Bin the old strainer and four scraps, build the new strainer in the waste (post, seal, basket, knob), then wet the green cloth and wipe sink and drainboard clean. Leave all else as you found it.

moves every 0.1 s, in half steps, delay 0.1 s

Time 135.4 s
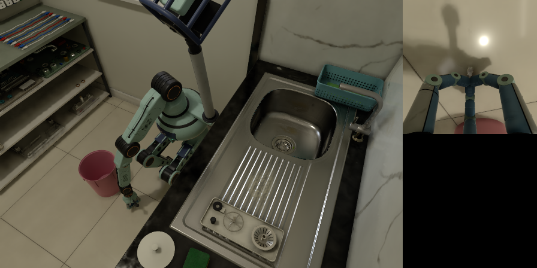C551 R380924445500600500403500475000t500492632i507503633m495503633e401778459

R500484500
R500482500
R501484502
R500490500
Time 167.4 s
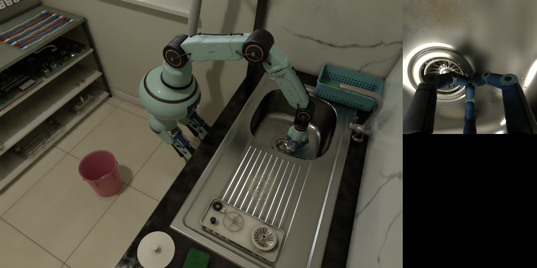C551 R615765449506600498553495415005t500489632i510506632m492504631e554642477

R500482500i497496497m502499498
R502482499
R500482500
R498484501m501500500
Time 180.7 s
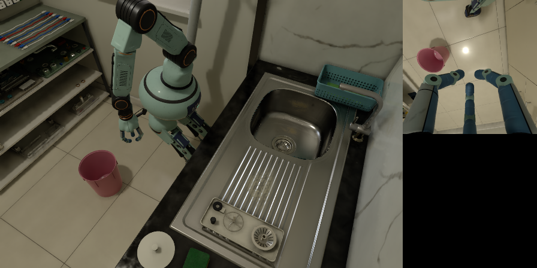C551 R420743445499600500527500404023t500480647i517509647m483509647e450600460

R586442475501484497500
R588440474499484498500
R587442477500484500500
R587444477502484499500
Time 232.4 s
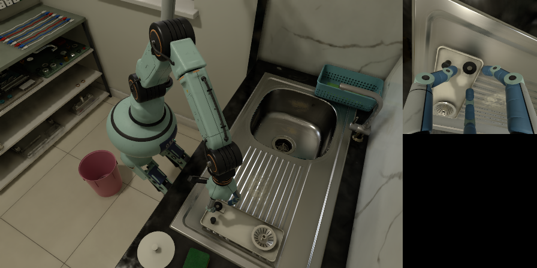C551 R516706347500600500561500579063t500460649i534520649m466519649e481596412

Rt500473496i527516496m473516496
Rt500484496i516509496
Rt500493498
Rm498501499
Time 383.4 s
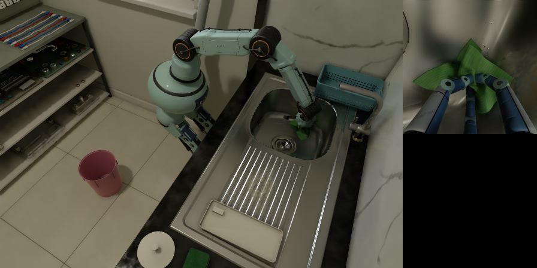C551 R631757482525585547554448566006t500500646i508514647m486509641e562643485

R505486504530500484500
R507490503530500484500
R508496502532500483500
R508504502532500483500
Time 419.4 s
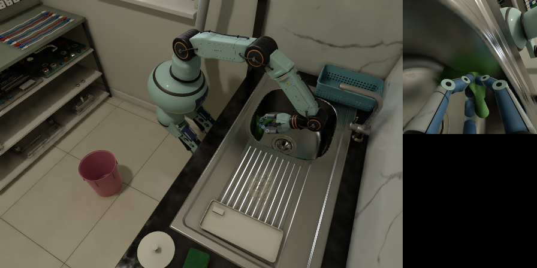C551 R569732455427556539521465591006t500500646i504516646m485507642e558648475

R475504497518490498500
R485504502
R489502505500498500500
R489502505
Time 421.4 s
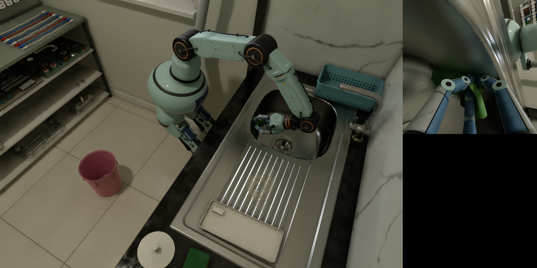C551 R563733458425553539514455588006t500500646i504516646m485507642e557645475

R526500557
R527498556
R529498555
R530498557
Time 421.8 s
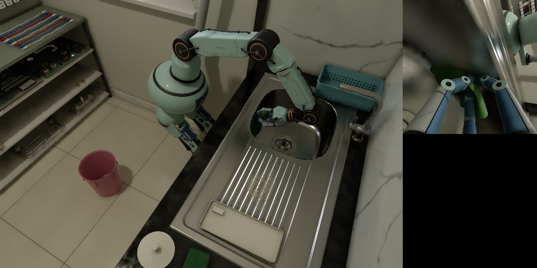C551 R569733469425553539514455588006t500500646i504516646m485507642e560644480

R528498558
R526500554
R524512546
R516522534
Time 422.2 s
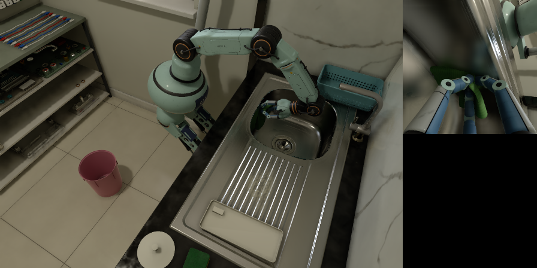C551 R575734481425553539514456589006t500500646i504516646m485507642e563643487

R498518501
R477512467
R469508449
R468504444
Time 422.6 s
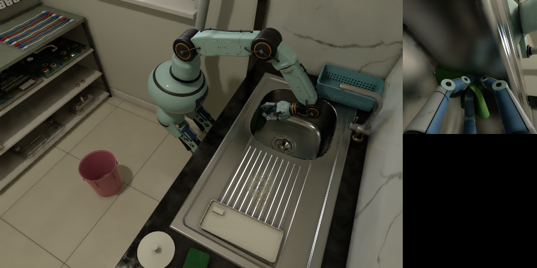C551 R574737479425553539514455588006t500500646i503516646m485507642e564646486

R467500443
R467500443
R468500440
R469500442
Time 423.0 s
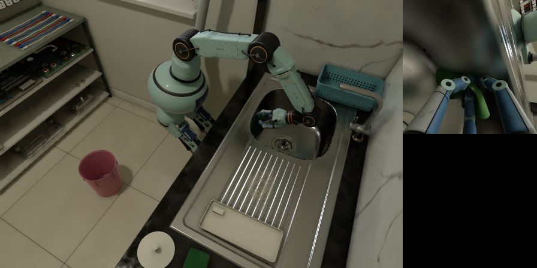C551 R568737467425553539514455588006t500500646i504516646m485507642e561647480

R470500443
R474502450
R488512481
R506522517
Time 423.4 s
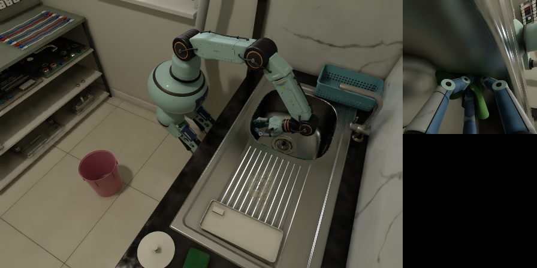C551 R562738456425553540515455588006t500500646i504516646m485507642e557649474

R516518542
R522508552
R527500556
R528498558
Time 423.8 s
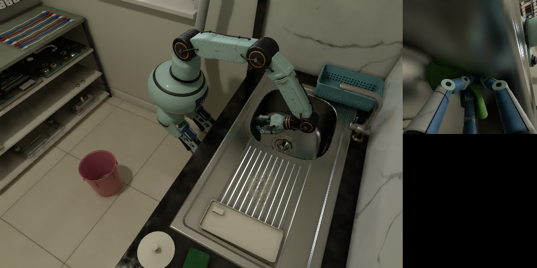C551 R566741464425553539514455588006t500500646i504516646m485507642e560650477

R528500558
R531502558
R529502559
R527502556
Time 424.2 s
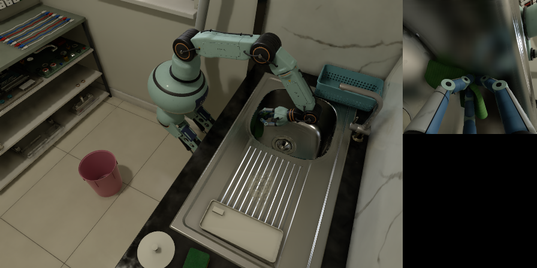C551 R573741476425553539514455588006t500500646i504516646m485507642e563649483

R520500544
R514500531
R505500520
hold
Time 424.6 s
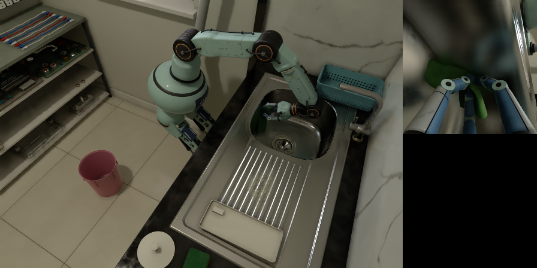C551 R577741484425553539514455588006t500500646i503515646m485507642e566649488

hold
hold
R494514501
R491524496
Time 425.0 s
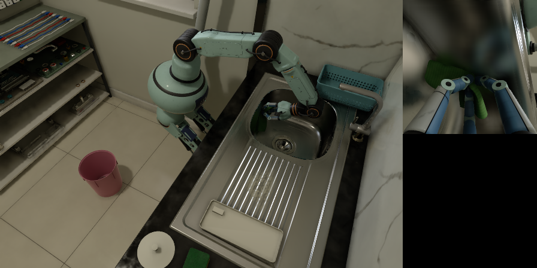C551 R578741484425553539514455588006t500500646i503516646m485507642e566649488

R479520478
R468510459
R465504446
R467502445
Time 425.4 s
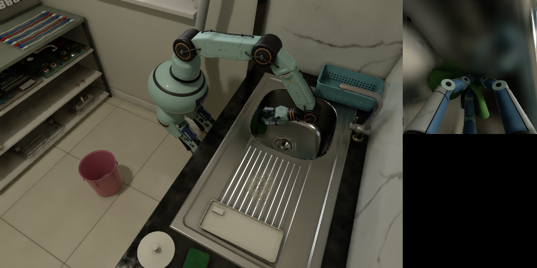C551 R574744478425553539514455588006t500500646i503516646m485507642e565652485

R467500445
R467498445
R465498444
R465500444
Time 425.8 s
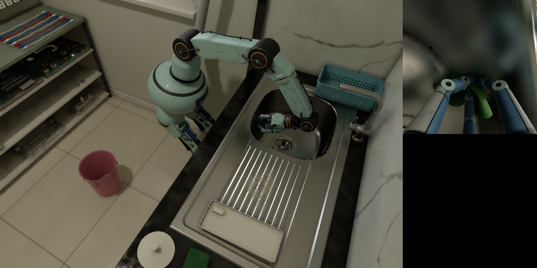C551 R567744466425553540515455588006t500500646i503516646m485507642e562652479

R465500444
R469498446498496501500
R476496449495482503500
R482494455491470505500
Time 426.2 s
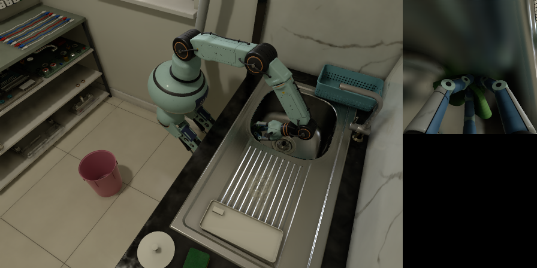C551 R562743454424553537513456589006t500500646i503516646m485507642e558654473

R487492459488466507500
R490490461487466506500
R495490465489464505500
R499490468491464505500
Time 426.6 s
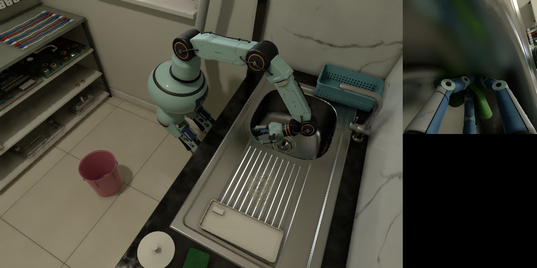C551 R559742445416552513492463593006t500500646i503516646m485507641e559653475

R500492469493464504500
R501492471492464502500
R502490473492464502500
R504488476492464502500
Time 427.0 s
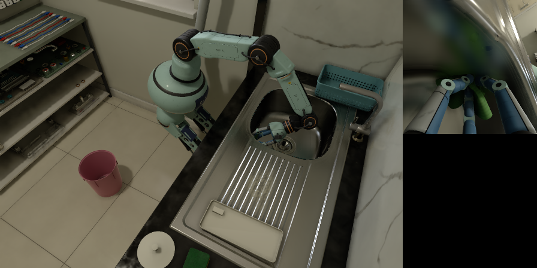C551 R560740437414550488468468589006t500500646i503516646m485506641e561649479

R506490480494464501500
R509490480496464500500
R510490482497464502500
R508490483497464502500
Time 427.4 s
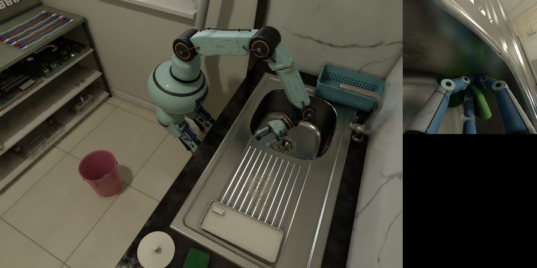C551 R562737432421548463446471579006t500500646i502516646m485506641e562643484

R508492483496464500500
R510490482496464500500
R516492483496466500500
R518494484498468501500
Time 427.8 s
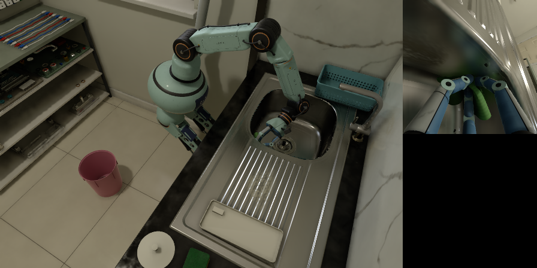C551 R564735428433546442427472562006t500500646i502516646m485505640e561637488

R522494482498472501500
R523492481498474501500
R523494481498472501500i479473478
R522494482498474501500
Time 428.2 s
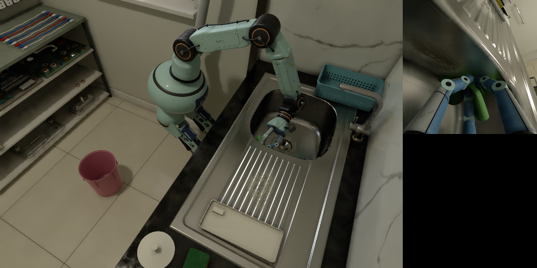C551 R570734423447545428415472545005t500499646i502516645m485505640e561633490

R520492483498478501500
R517494485500482500500
R507498489
R500500493
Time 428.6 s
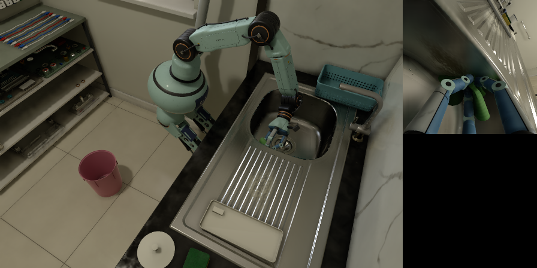C551 R574733420458544421410472532005t500499646i501515645m485505640e560631490

R500500496497500499500
hold
hold
R499500498
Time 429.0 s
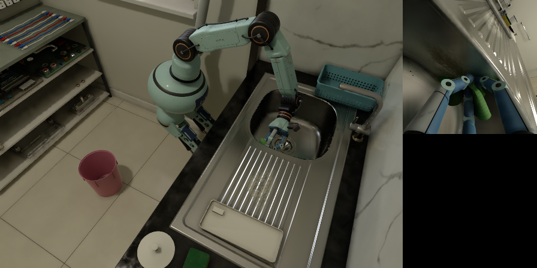C551 R574733419458544420410472532005t500499646i501516645m485505640e560631490

hold
R504500491
R513500483
R527500474
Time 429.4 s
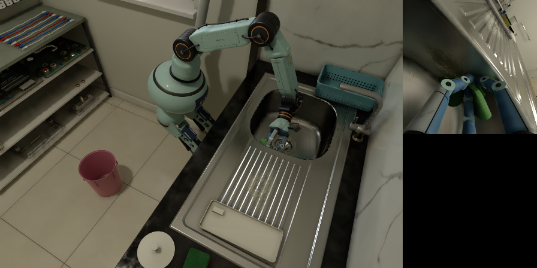C551 R575733418458544420410472532005t500499646i501516645m485505640e560632490

R541500468
R552500466
R554502465
R554502465500498500500
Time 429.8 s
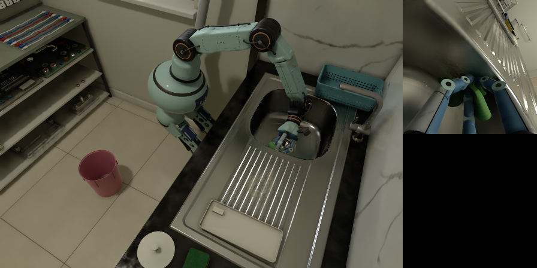C551 R585732413458544421410472533006t500500646i501516645m485505640e562637488

R554500465
R553500468
R549502470
R523512481
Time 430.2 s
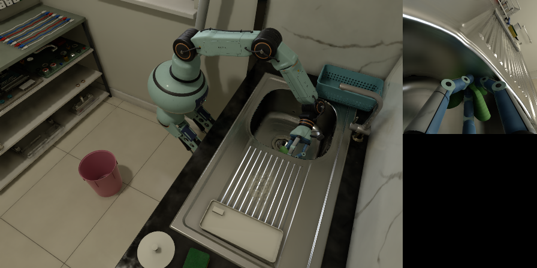C551 R597733407458544421410471532006t500500646i501516645m485505640e565646487

R488522496
R460522508
R444512516
R440504520
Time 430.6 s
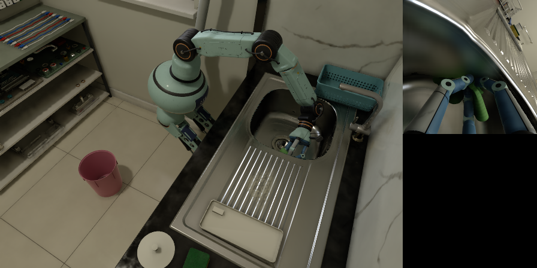C551 R594736408459544420409472532006t500499646i501516645m485505640e565648487

R440500525
R440502525
R440502525
R444504523
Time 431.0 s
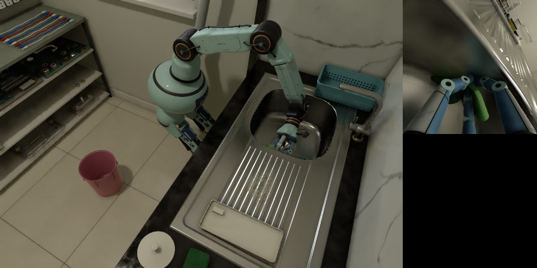C551 R582736414459544420409472531006t500499646i501516645m485505640e562639488

R449508520
R480514505
R517518485
R540514473
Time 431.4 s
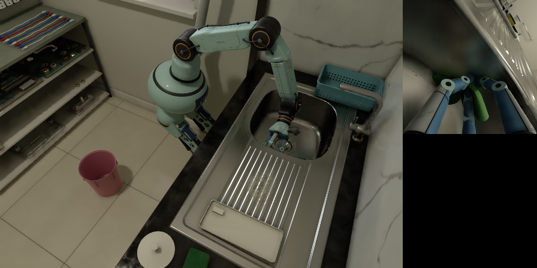C551 R576738418459544420409472531006t500500646i501516645m485505640e561636489

R549506470
R553502468
R553502468
R553500468
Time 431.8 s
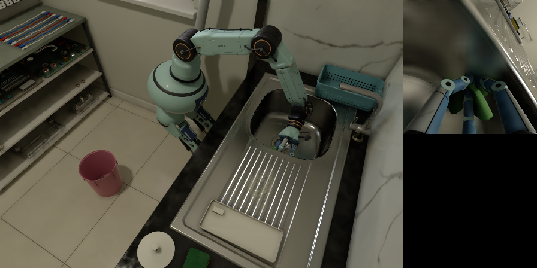C551 R587739412458544421410472532006t500500646i501516645m485505640e564644487

R553500468
R545508470
R534520475
R502520487
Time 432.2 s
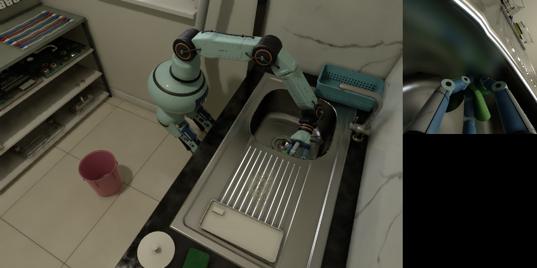C551 R598740407458544421410472532006t500500646i501516645m485505640e566654486

R467514504
R444510516
R442506519
R441504522
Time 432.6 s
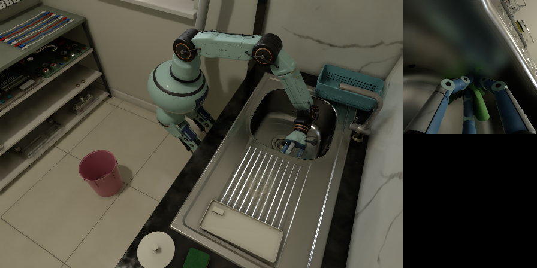C551 R592743410459544420409472531006t500499646i500516645m485505640e566652486

R439504523
R437502524
R439500526
R447500521
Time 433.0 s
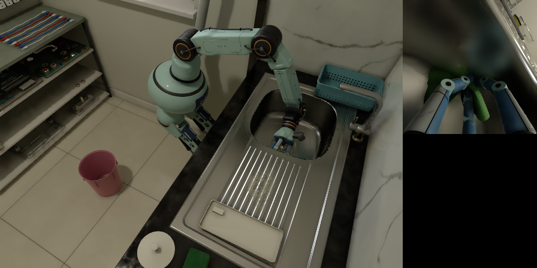C551 R580743416459544420409472531006t500499646i500516645m485505640e564644487

R460502515
R475502506
R487500498
R491500496
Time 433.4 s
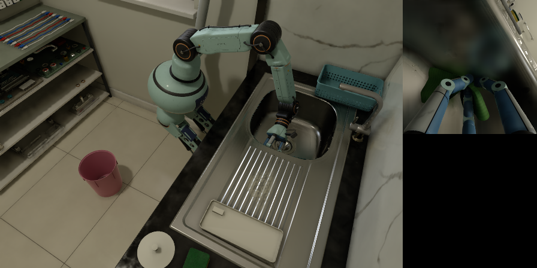C551 R574743419459544420409472531006t500499646i500515645m485504640e563639488

hold
hold
R493514497
R495528496
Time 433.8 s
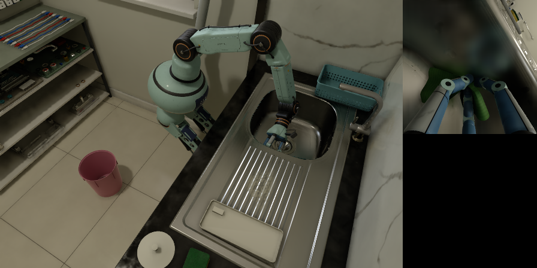C551 R574743419459544420409472532006t500499646i500516645m485504640e563639488

R512528485
R531520474
R543512467
R548504464
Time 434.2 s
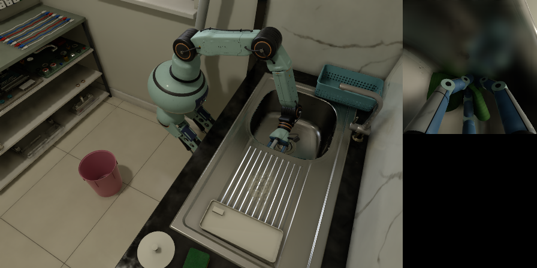C551 R579748417458544421410472532006t500500646i500516645m485505640e564645487

R551500464
R551500464
R554502465
R555500467
